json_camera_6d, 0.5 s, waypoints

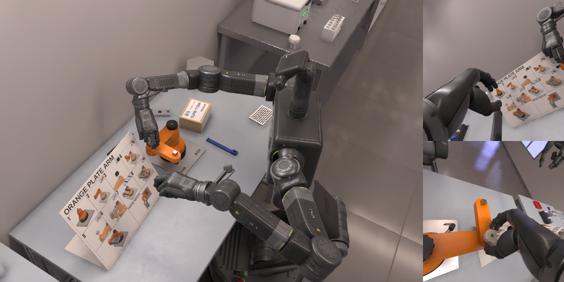R -236 -5 1653, -7 69 72, 41 68 -61, 44, tips 15 17 124, 23 75 126, 6 77 125, -10 40 66, -22 39 60. L -139 152 1293, -54 41 73, 74 64 19, 30, tips 15 -24 124, 24 -69 126, 6 -69 125, -10 -40 66, -22 -40 59. Base. Camera 1423, 7 -68 -73
{"right": {"position": [-0.236, -0.005, 1.653], "rotation": [0.910, -0.257, 0.326, 0.410, 0.680, -0.608], "gripper": 0.044, "thumb": [0.015, 0.017, 0.124], "index": [0.023, 0.075, 0.126], "middle": [0.006, 0.077, 0.125], "ring": [-0.010, 0.040, 0.066], "little": [-0.022, 0.039, 0.060]}, "left": {"position": [-0.139, 0.152, 1.293], "rotation": [0.392, -0.651, 0.650, 0.743, 0.641, 0.194], "gripper": 0.030, "thumb": [0.015, -0.024, 0.124], "index": [0.024, -0.069, 0.126], "middle": [0.006, -0.069, 0.125], "ring": [-0.010, -0.040, 0.066], "little": [-0.022, -0.040, 0.059]}, "base": [0.000, 0.000, 0.000]}

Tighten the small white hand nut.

{"right": {"position": [-0.235, -0.005, 1.654], "rotation": [0.929, -0.223, 0.294, 0.363, 0.694, -0.622], "gripper": 0.015, "thumb": [0.015, 0.026, 0.124], "index": [0.023, 0.064, 0.126], "middle": [0.006, 0.066, 0.125], "ring": [-0.010, 0.040, 0.066], "little": [-0.021, 0.039, 0.059]}, "left": {"position": [-0.139, 0.152, 1.292], "rotation": [0.392, -0.651, 0.651, 0.742, 0.642, 0.195], "gripper": 0.030, "thumb": [0.015, -0.024, 0.125], "index": [0.024, -0.069, 0.126], "middle": [0.006, -0.069, 0.125], "ring": [-0.010, -0.040, 0.066], "little": [-0.022, -0.040, 0.059]}, "base": [0.000, 0.000, 0.000]}
